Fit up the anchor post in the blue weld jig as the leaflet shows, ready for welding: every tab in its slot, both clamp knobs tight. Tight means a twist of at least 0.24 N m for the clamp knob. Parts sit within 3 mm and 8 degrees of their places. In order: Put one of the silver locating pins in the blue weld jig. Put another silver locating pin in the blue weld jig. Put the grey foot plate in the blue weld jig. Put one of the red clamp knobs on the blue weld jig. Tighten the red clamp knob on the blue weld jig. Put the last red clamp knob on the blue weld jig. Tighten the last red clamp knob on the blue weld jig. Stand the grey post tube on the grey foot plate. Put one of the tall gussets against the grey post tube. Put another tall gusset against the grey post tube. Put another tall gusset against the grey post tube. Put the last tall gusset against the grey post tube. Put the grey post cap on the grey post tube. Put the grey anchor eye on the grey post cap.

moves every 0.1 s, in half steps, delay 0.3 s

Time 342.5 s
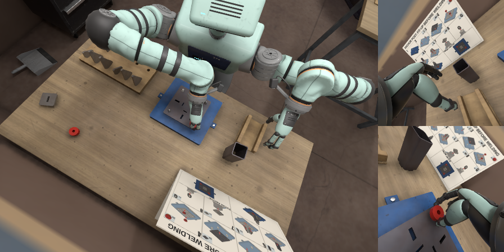C570 R526654309500600500488500401011t501523605i524557606m505537558e458591352 L583624293500600500521500598068t513501604i517421605m503420605e656607328

Rt511510497
Ri496489498
Rt503498500i497502500
Rt502495500i499504500
Rt500495500i500504500
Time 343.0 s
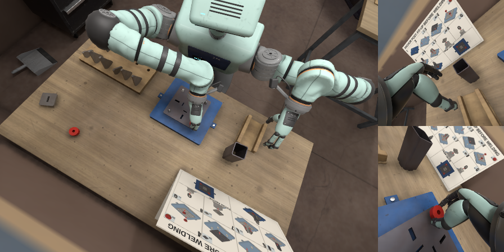C570 R526654309500600500488500401017t513520604i513561605m505537558e458591352 L583624293500600500521500598068t513501604i517421605m503420605e656607328

Rt494497500i506502500
Rt486502500i513498500
Rt481507500i517493500
Rt486509499i513492500
Rt494510499i505491499
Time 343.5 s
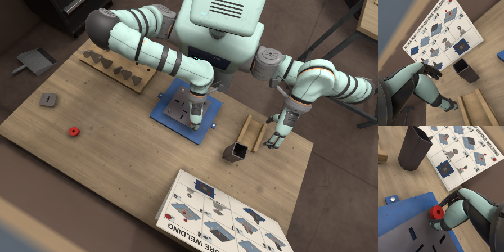C570 R526654310500600500488500401023t508515605i518564606m505537558e458591352 L583624293500600500521500598068t513501604i517421605m503420605e656607328

Rt504511500i498490499
Rt508512500i493488498
Rt510507500i494491498
Ri494492498
Rt510506500i493493498
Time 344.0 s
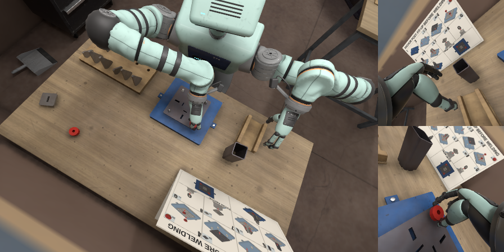C570 R526654310500600500488500401007t497526604i529554605m505537558e458591352 L583624293500600500521500598068t513501604i517421605m503420605e656607328

Rt511506499i492493497
Rt512506498i492493497
Rt513507498i492492497
Rt512509497i492491497
Rt511510497i492490497
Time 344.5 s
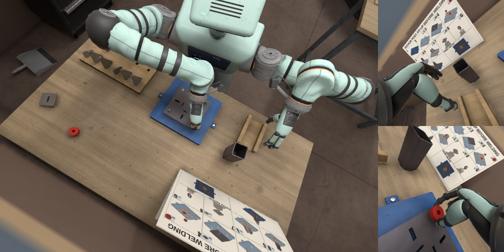C570 R526654309500600500488500401012t502523605i523558606m505537558e458591352 L583624293500600500521500598068t513501604i517421605m503420605e656607328

Rt509511497
Rt504499500i496501500
Rt502496500i499503500
Rt501495500i499504500
Rt497496500i503503500
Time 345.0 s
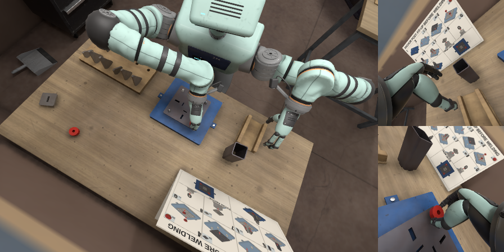C570 R526654309500600500488500401017t513520605i512561605m505537558e458591352 L583624293500600500521500598068t513501604i517421605m503420605e656607328

Rt489500500i510500500
Rt483505500i517495500
Rt483509499i516492500
Rt491509499i509491499
Rt500511500i500490499
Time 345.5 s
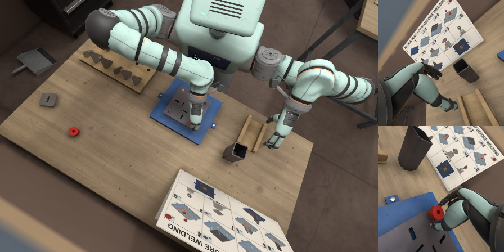C570 R526654310500600500488500401020t501517605i525562606m505537558e458591352 L583624293500600500521500598068t513501604i517421605m503420605e656607328

Rt507512500i494489498
Rt508511500i493489498
Rt509506500i494492498
Rt510506500i494493498
R498498502t511505499i493493497
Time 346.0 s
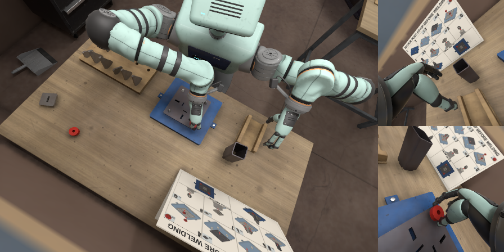C570 R526654310500600500488500401007t497527604i528554605m505537558e458591352 L583624293500600500521500598068t513501604i517421605m503420605e656607328

Rt512506498i492493497
Rt512507498i491493497
Rt512508497i491492497
Rt512510497i492491497
Rt510511497i494490498
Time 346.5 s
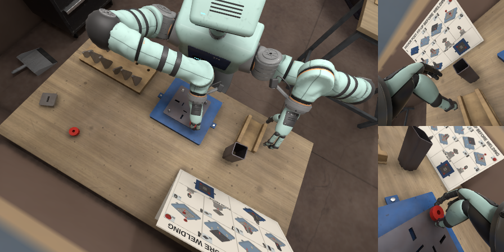C570 R526654309500600500488500401014t503522605i522558606m505537558e458591352 L583624293500600500521500598068t513501604i517421605m503420605e656607328

Rt508511497
Rt503498500i498502500
Rt501495500i499504500
Rt498495500i501504500
Rt492497500i507502500
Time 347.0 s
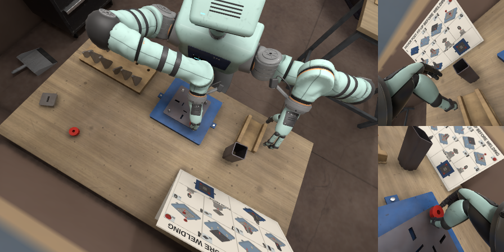C570 R526654310500600500488500401017t514520604i512561606m505537558e458591352 L583624293500600500521500598068t513501604i517421605m503420605e656607328

Rt484502500i514497500
Rt482507500i517493500
Rt487509499i511491500
Rt497511499i504491499
Rt505512500i496489498
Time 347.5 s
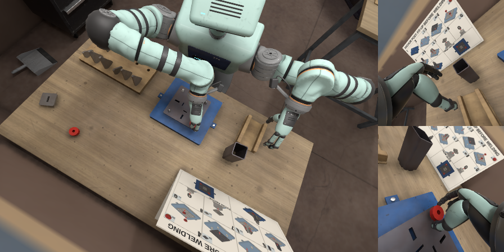C570 R526654310500600500488500401020t500517605i525562606m505537558e458591352 L583624293500600500521500598068t513501604i517421605m503420605e656607328

Rt509512500i494488498
Rt510507500i494491498
Rt510506500i494493498
Rt510505499i493493497
Rt511506499i492493497
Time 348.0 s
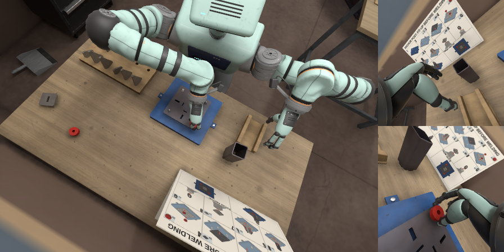C570 R526654310500600500488500401007t497526605i528554606m505537558e458591352 L583624293500600500521500598068t513501604i517421605m503420605e656607328

Rt512507498i492493497
Rt512508498i491492498
Rt512509497i491491497
Rt511510497i493490497
Rt509511497
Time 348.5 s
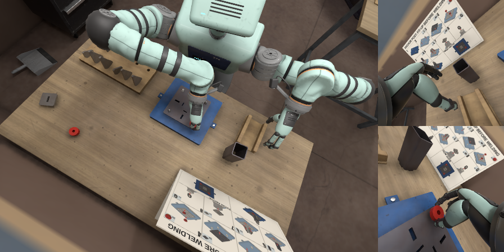C570 R526654309500600500488500401015t505521605i521559606m505537558e458591352 L583624293500600500521500598068t513501604i517421605m503420605e656607328

Rt504499500i498501500
Rt502496500i499504500
Rt501495500i499504500
Rt495497500i504502500
Rt487500500i511499500
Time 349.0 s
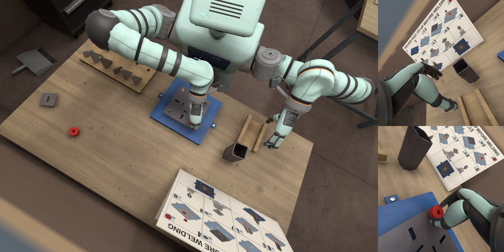C570 R526654310500600500488500401019t514518605i512563606m505537558e458591352 L583624293500600500521500598068t513501604i517421605m503420605e656607328

Rt482506500i517494500
Rt484509499i515492500
Rt493510499i507491499
Rt502511500i498490499
Rt508512500i493488498
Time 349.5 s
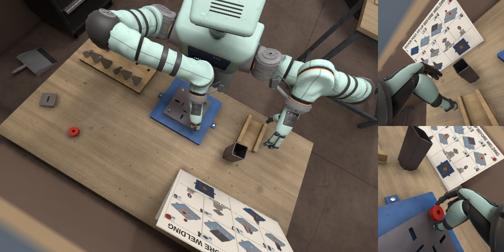C570 R526654310500600500488500401017t497519605i528560606m505537558e458591352 L583624293500600500521500598068t513501604i517421605m503420605e656607328

Rt510507500i494491498
Ri494492498
Rt510506500i494493498
Rt511506499i493493497
Rt512506498i492493497
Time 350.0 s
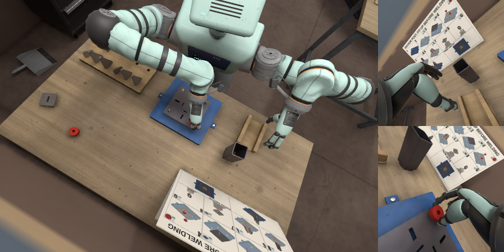C570 R526654309500600500488500401007t498526604i528554606m505537558e458591352 L583624293500600500521500598068t513501604i517421605m503420605e656607328

Rt513507498i491493497
Rt513508497i491492497
Rt512509497i493490497
Rt510511497i495489498
Rt505500500i496500500
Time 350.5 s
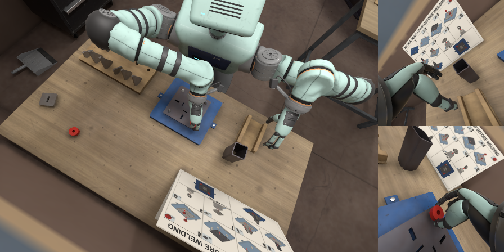C570 R526654309500600500488500401016t506521605i518560606m505537558e458591352 L583624293500600500521500598068t513501604i517421605m503420605e656607328

Rt503497500i498502500
Rt501495500i499504500
Rt498496500i502503500
Rt491499500i509501500
Rt484504500i516496500
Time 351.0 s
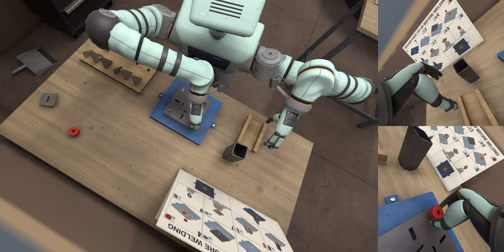C570 R526654310500600500488500401021t514517604i512564606m505537558e458591352 L583624293500600500521500598068t513501604i517421605m503420605e656607328

Rt482508500i516492500
Rt489509499i510491499
Rt498511500i501490499
Rt506512500i495489498
Rt509512500i493489498
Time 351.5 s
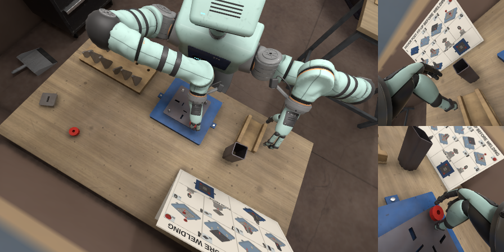C570 R526654310500600500488500401015t495521604i530558606m505537558e458591352 L583624293500600500521500598068t513501604i517421605m503420605e656607328

Rt509506500i494492498
Rt509506500
Rt509506500
Rt509506500i494493498
Rt510506499
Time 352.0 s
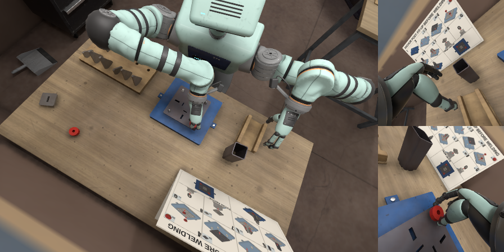C570 R526654309500600500488500401008t498526605i527555606m505537558e458591352 L583624293500600500521500598068t513501604i517421605m503420605e656607328

Rt510506499i493493497
Rt510507498
Ri495492497
Rt509509498
Rt500498500i499502500
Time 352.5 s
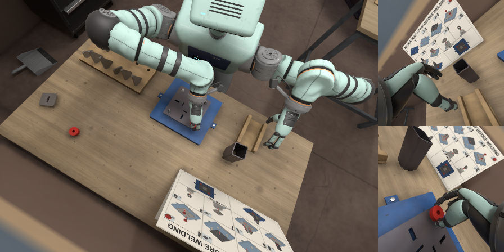C570 R526654309500600500488500401013t502522605i523558606m505537558e458591352 L583624293500600500521500598068t513501604i517421605m503420605e656607328

Rt498496500i501504500
Ri502503500
Rt496499500i504501500
R498498502t493502500i506497500
Rt492505500i508495500
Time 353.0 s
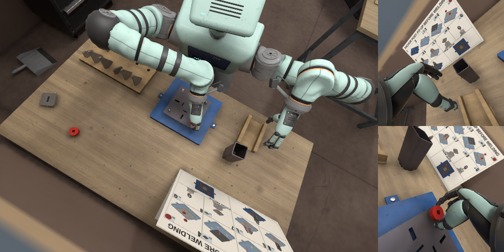C570 R526654310500600500488500401019t502519604i522562606m505537558e458591352 L583624293500600500521500598068t513501604i517421605m503420605e656607328

Rt494506499i505494500
Rt500507500i501493500
Rt506510500i496491498
Rt509511500i493489497
Rt510507500i494492498
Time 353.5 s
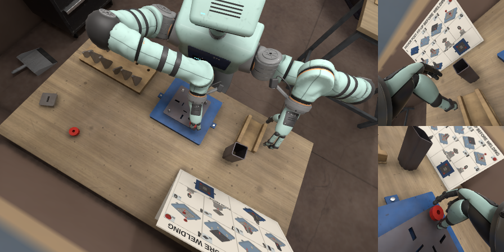C570 R526654310500600500488500401011t494524604i530556606m505537558e458591352 L583624293500600500521500598068t513501604i517421605m503420605e656607328

hold
hold
Rt508506500i495492498
hold
hold
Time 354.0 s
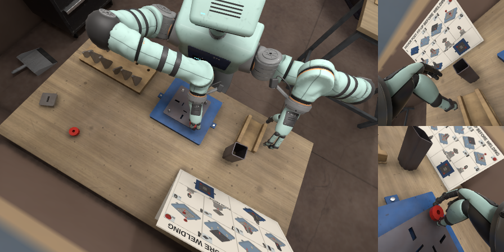C570 R526654309500600500488500401007t498526604i528554606m505537558e458591352 L583624293500600500521500598068t513501604i517421605m503420605e656607328

Ri495492498
hold
Rt508507500
Rt505509499i496491497
Rt501504500i499496499
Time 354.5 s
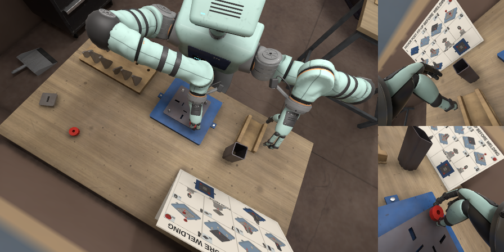C570 R526654309500600500488500401009t499525605i526555606m505537558e458591352 L583624293500600500521500598068t513501604i517421605m503420605e656607328

Rt497498500i503501500
Rt497496500i503503500
Rt501494500i499505500
Rt507493500i492507500
Rt513493500i487507500
Rt514495500i487505500
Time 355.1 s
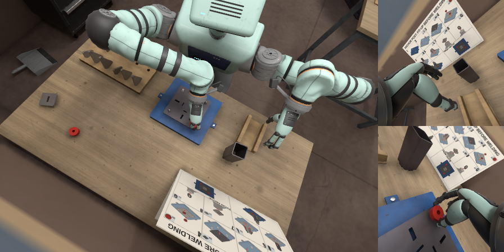C570 R526654310500600500488500401012t496523605i529557606m505537558e458591352 L583624293500600500521500598068t513501604i517421605m503420605e656607328

Rt499500500i500499500
Rt504498500i497500500m500499504
Rt504498499i497500499
Ri496501499
Rt503507500i498498500
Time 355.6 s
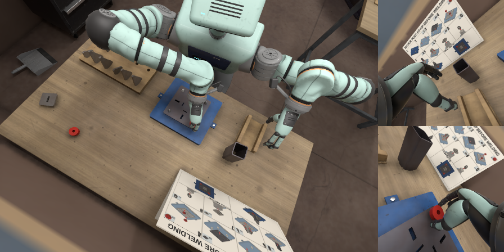C570 R526654310500600500488500401022t507516605i518564606m505537558e458591352 L583624293500600500521500598068t513501604i517421605m503420605e656607328

Rt501505500i499496500
hold
Rt499500500i500495500
Rt500504499i500496499
Rt501508498i501493498m500500498
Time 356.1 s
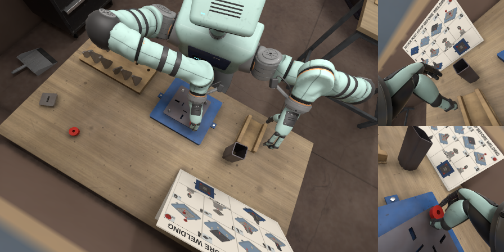C570 R526654309500600500488500401018t513518605i513562606m505536562e458591352 L583624293500600500521500598068t513501604i517421605m503420605e656607328

Rt501511498i501491498m500500497
Rt501510498
Rm500500497
hold
Rm500500497
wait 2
Rm500500498
hold
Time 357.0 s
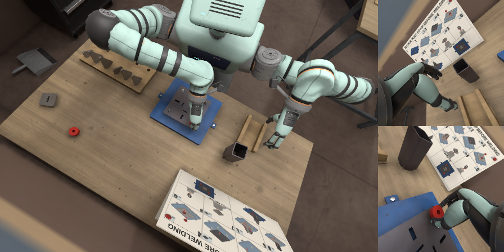C570 R526654310500600500488500401016t513520604i513561605m505536556e458591352 L583624293500600500521500598068t513501604i517421605m503420605e656607328

hold
Rm500501498
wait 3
Rt500505499i500495499m500500501
Rt500496500i500504500m500500502
Rt498495500i502505500m500500503
Rt492497500i508503500
Rt486502500i514498500m500500502
Rt484507500i516493500
Rt489509500i510492500m500500502
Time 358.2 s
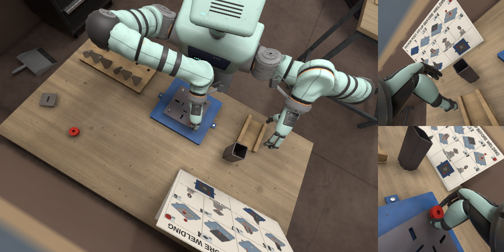C570 R526654310500600500488500401022t512517604i514565605m505537555e458591352 L583624293500600500521500598068t513501604i517421605m503420605e656607328

Rt497510500i502491500
Rt506512500i496489499
Rt509512499i493488497
Rt509507500i494492498
Rt509506500m500500501
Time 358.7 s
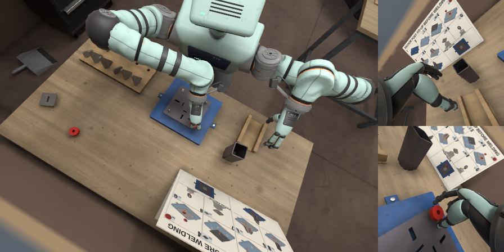C570 R526654310500600500488500401008t496526605i529555605m505537558e458591352 L583624293500600500521500598068t513501604i517421605m503420605e656607328

Rt510506499i493493497
Rt512506498i493494497
Rt513507498i492494497
Rt513508498i492493498
Rt513509498i492492498
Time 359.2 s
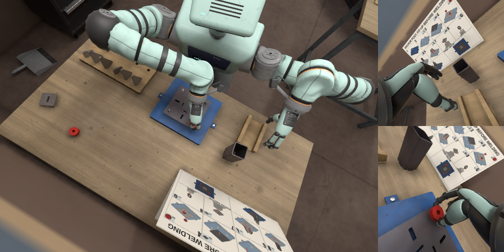C570 R526654309500600500488500401010t499525605i526556605m505537559e458591352 L583624293500600500521500598068t513501604i517421605m503420605e656607328

Rt512510497i493490498
hold
Rt505499500i496501500
Rt502496500i498504500
Rt501496500i499505500
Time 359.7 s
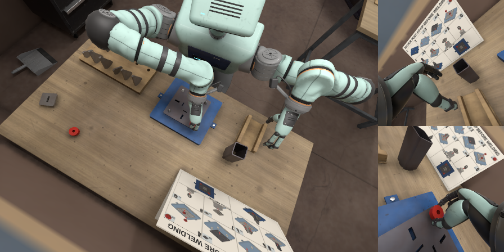C570 R526654309500600500488500401017t511520605i514561605m505537559e458591352 L583624293500600500521500598068t513501604i517421605m503420605e656607328

Rt496497500i505503500
Rt487501500i512499500
Rt482506500i517494500
Rt484509499i514492500
Rt493510499i507491499
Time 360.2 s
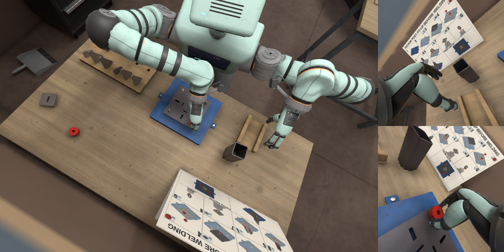C570 R526654310500600500488500401023t512516605i514566606m505537559e458591352 L583624293500600500521500598068t513501604i517421605m503420605e656607328

Rt503511499i499490498
Rt508512500i494488498
Rt510508500i494491498
R500498502t509506500i494493498
Rt510506500i494493498
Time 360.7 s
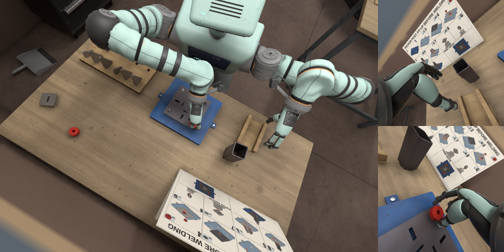C570 R526654310500600500488500401007t496527604i529554605m505537559e458591352 L583624293500600500521500598068t513501604i517421605m503420605e656607328

Rt511506499i493494498
Rt512506498i492494497
Rt513507498i491494497
Rt514508497i492493497
Rt513510498i493491498
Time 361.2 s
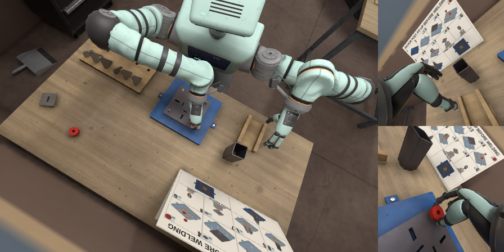C570 R526654309500600500488500401010t500524605i525556605m505537559e458591352 L583624293500600500521500598068t513501604i517421605m503420605e656607328

Rt511511497i494490498
Rt506500500i495501500
Rt504498500i497503500
Rt502496500i499504500
Rt499497500i503503500
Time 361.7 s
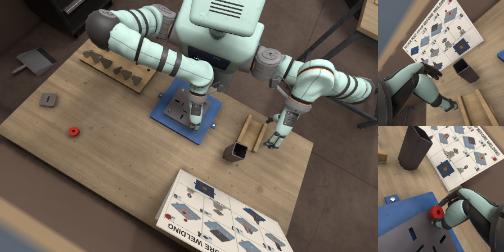C570 R526654310500600500488500401017t512520605i513561605m505537559e458591352 L583624293500600500521500598068t513501604i517421605m503420605e656607328

Rt491499500i510501500
Rt484504500i516496500
Rt482508499i516492500
Rt489509499i510492500
Rt499510499i502491499
